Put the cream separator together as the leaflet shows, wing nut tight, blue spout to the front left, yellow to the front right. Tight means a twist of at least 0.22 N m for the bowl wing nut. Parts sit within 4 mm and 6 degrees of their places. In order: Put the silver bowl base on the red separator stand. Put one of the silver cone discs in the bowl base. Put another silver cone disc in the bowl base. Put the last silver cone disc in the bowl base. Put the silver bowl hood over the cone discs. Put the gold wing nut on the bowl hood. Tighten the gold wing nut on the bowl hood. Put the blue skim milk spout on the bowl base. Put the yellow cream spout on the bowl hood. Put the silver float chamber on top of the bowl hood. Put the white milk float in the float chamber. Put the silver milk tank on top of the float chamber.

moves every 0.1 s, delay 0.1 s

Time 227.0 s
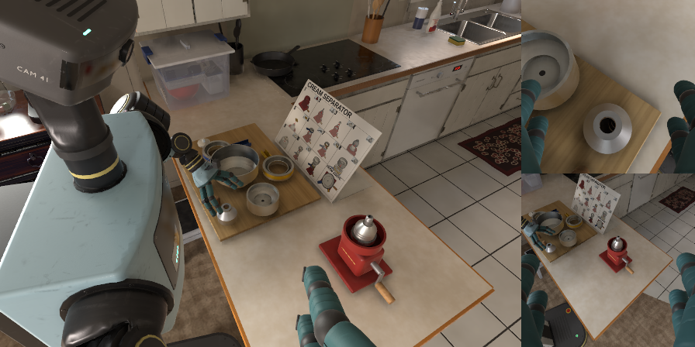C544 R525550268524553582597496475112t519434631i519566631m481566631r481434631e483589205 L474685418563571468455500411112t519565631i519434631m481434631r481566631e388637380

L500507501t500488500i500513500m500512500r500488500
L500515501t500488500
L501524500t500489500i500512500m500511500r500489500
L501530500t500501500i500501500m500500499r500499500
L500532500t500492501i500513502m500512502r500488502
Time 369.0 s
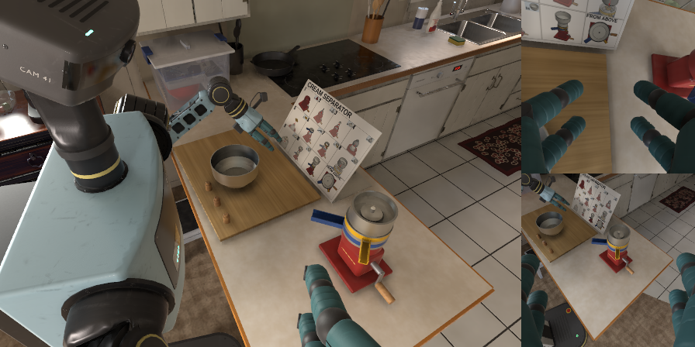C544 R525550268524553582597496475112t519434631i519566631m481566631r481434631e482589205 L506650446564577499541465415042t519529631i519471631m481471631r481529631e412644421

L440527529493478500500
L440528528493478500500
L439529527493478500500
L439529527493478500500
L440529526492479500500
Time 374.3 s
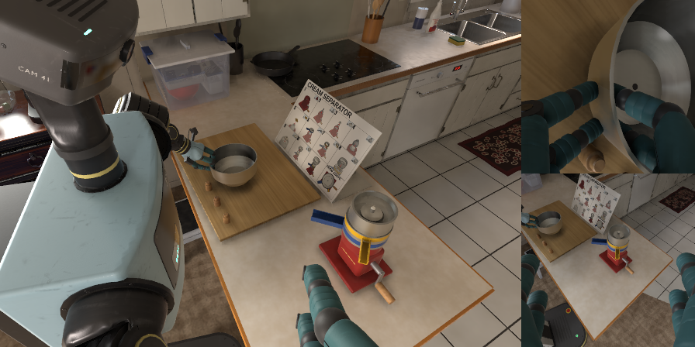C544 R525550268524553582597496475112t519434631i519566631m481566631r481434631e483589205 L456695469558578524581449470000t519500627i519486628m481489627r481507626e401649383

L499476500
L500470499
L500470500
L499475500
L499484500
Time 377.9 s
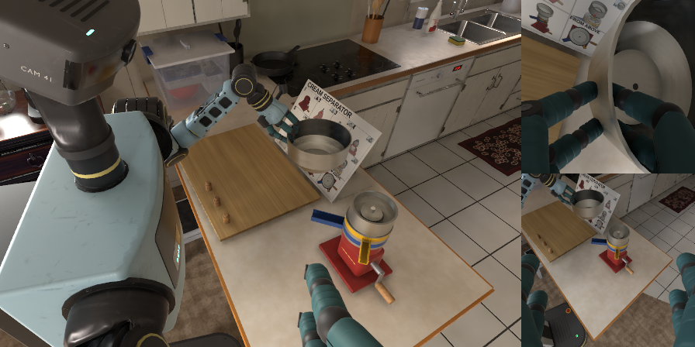C544 R525550269524553581597496474112t519434631i519566631m481566631r481434631e483589205 L527637435561579497559452435000t519499627i519485628m481489627r481507626e435643431

L547476457500512498500
L544480453500512498500
L540486448500511498500
L537491444500511498500
L534496443500511498500
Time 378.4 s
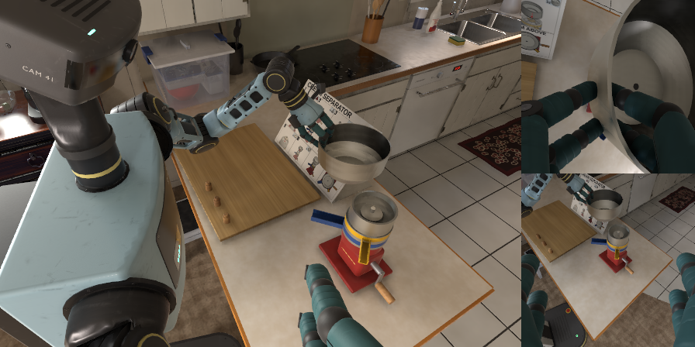C544 R525550268524553581597496474112t519434631i519566631m481566631r481434631e483589205 L546629417559580489548454426000t519499627i519485628m481489627r481506626e458636435

L531498445500511498500
L524502455499509498500
L517504467499507498500
L509504482
hold
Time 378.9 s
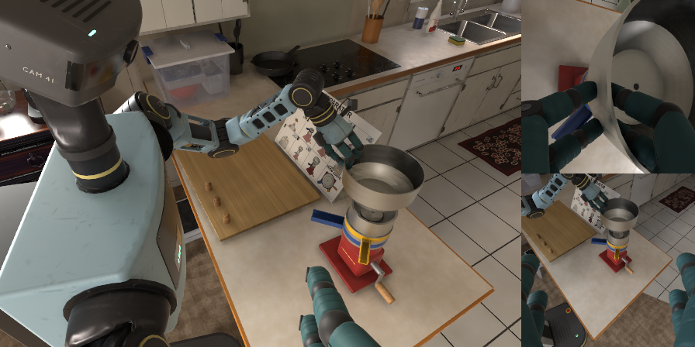C544 R525550268524553581597496474112t519434631i519566631m481566631r481434631e483589205 L559629396557580482538455419000t519499627i519485628m481489627r481506626e473635427

L500500498499501499500
L498499500499501499500
hold
hold
L499503500500500499500
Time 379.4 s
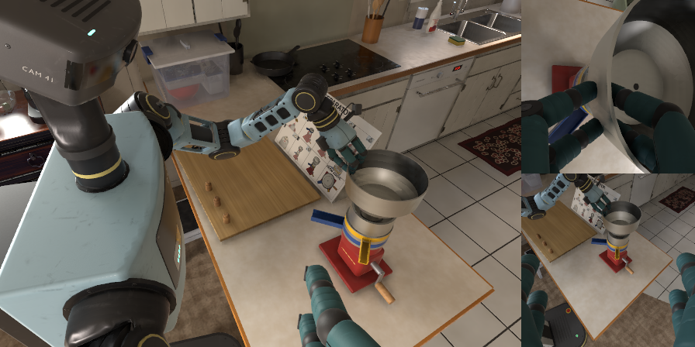C544 R525550268524553582597496475112t519434631i519566631m481566631r481434631e483589205 L560630394558579480536454419000t519499627i519485628m481489627r481506626e474635426

L498507500502500499500
L498510500
L498510501
L498510501
L498510501
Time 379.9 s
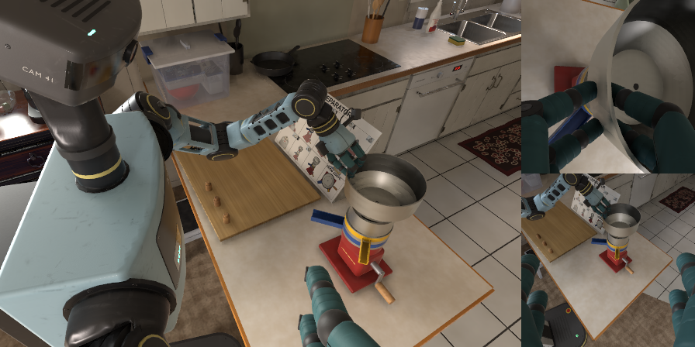C544 R525550268524553582597496475112t519434631i519566631m481566631r481434631e483589205 L560633394558580482535456418000t519499627i519485628m481489627r481506626e472636426

L498507500499500500500
hold
hold
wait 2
L498498501
hold
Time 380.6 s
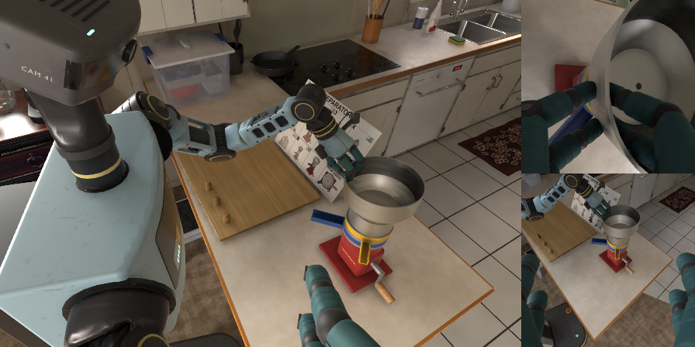C544 R525550268524553582597496475112t519434631i519566631m481566631r481434631e483589205 L560636394557580482536456418000t519499627i519485629m481489627r481506626e471637426

L498498502
hold
hold
hold
hold
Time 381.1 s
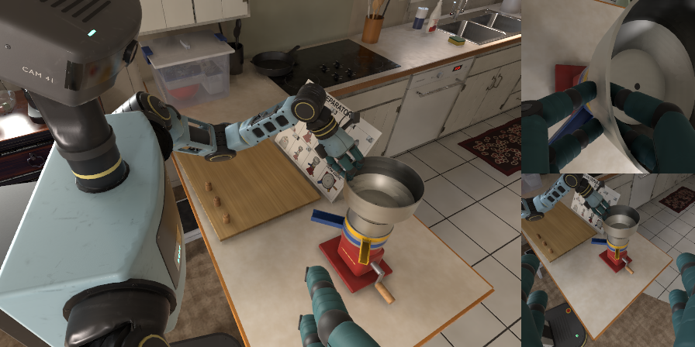C544 R525550268524553582597496475112t519434631i519566631m481566631r481434631e483589205 L560636394557580482536456418000t519499627i519485629m481489627r481506626e471637426

hold
L497498501
hold
L497498501
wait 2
Lt500515505i500491500m500493499r500509501
Lt500517504i500493499m500494498r500508500
Lt500517503i500494498m500494498r500506498
L498500501500500500500t500517502i500490500m500491500r500510501
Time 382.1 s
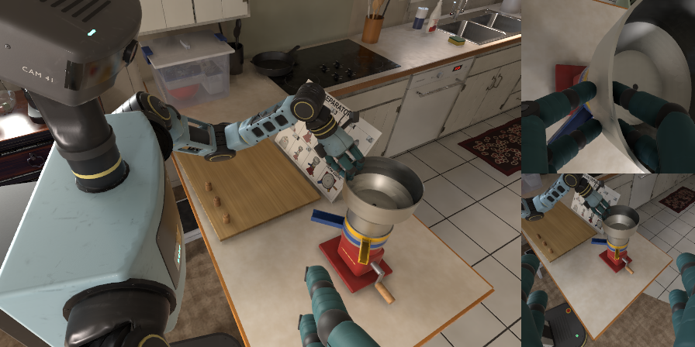C544 R525550268524553582597496475112t519434631i519566631m481566631r481434631e483589205 L559635394558580482536456418011t519508630i519481628m481486626r481511626e471637426

Lt500517501i500490502m500485503r500514504
Li500494503m500491504r500514504
Lt500507500i500497503r500510503
Li500499502m500498503r500506503
Lm500497502r500504502
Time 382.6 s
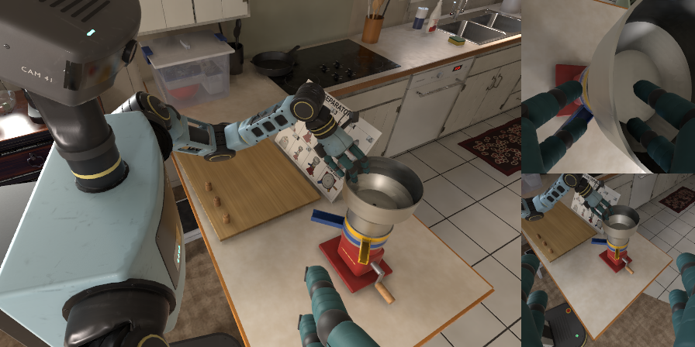C544 R525550268524553582597496475112t519434631i519566631m481566631r481434631e483589205 L559635394557580482536456418043t519530631i519471630m481473629r481526629e470637426

Lr500502501
hold
Lm500499501
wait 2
L499491500
L499482500
L498467501
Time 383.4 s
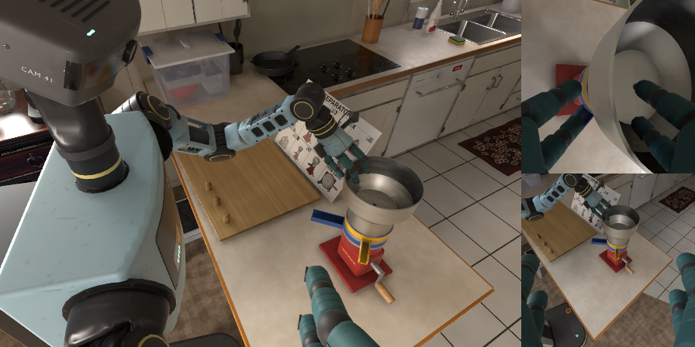C544 R525550268524553582597496475112t519434631i519566631m481566631r481434631e483589205 L559635394557580482536456418044t519530631i519470631m481470631r481530631e471637426

L495458504
L486458513
L475464524e498485516
L464473534e480487528
L458480540e465482539
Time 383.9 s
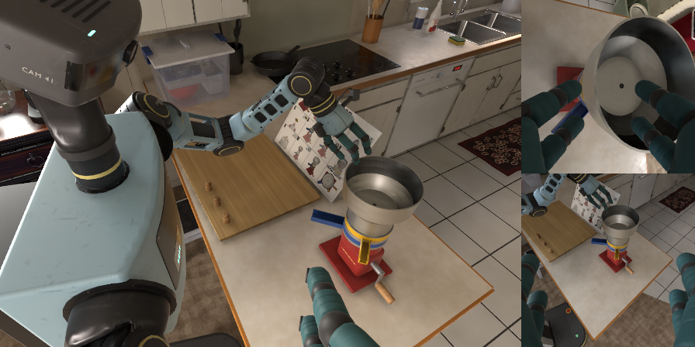C544 R525550268524553582597496475112t519434631i519566631m481566631r481434631e483589205 L556620397558580482536456418044t519530631i519470631m481470631r481530631e476632428

L457486541e457481540
L460489538e454479536
L468491530e459481528
L476494522e469485519
L486497512
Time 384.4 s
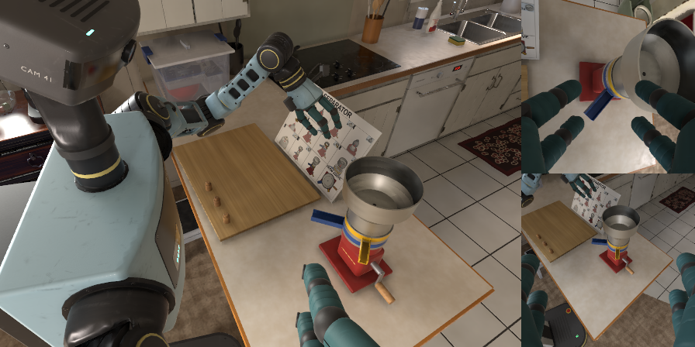C544 R525550269524553582597496475112t519434631i519566631m481566631r481434631e483589205 L540613413558579482536455418044t519530631i519470631m481470631r481530631e459625443

L492499506
hold
hold
hold
hold
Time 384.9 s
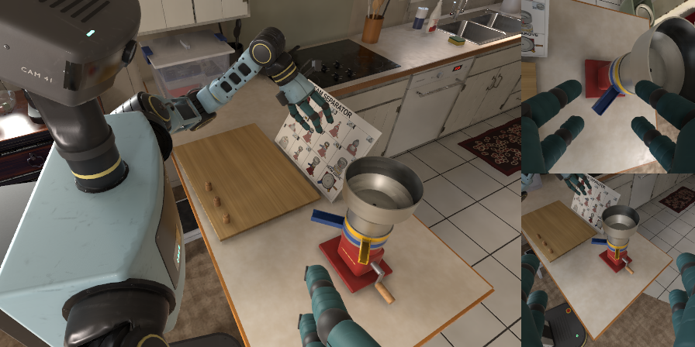C544 R525550268524553582597496475112t519434631i519566631m481566631r481434631e483589205 L537613416558580482536455418044t519530631i519470631m481470631r481530631e454623446

hold
L499499500
hold
hold
hold
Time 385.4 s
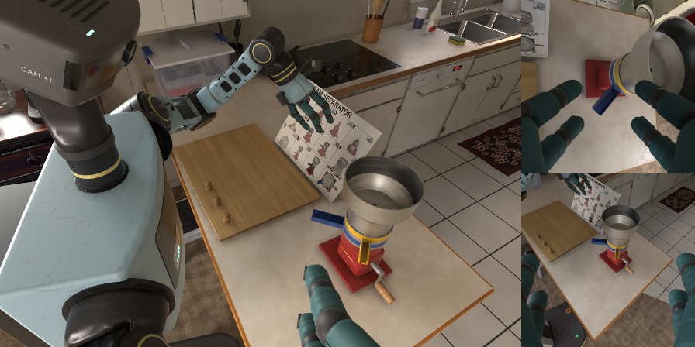C544 R525550268524553582597496475112t519434631i519566631m481566631r481434631e483589205 L537613416557580482536456418044t519530631i519470631m481470631r481530631e455622446

hold
hold
hold
hold
hold
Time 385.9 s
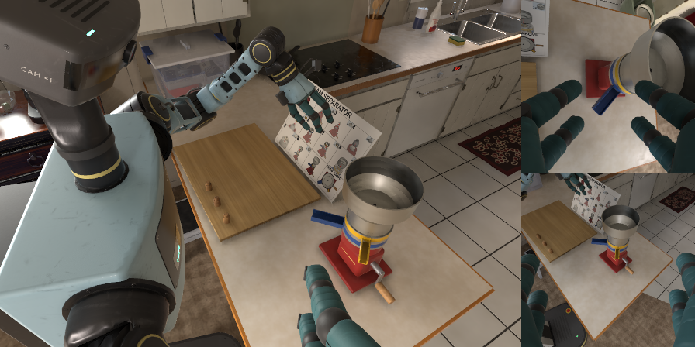C544 R525550268524553582597496475112t519434631i519566631m481566631r481434631e483589205 L537613416557580482536456418044t519530631i519470631m481470631r481530631e455622446

done
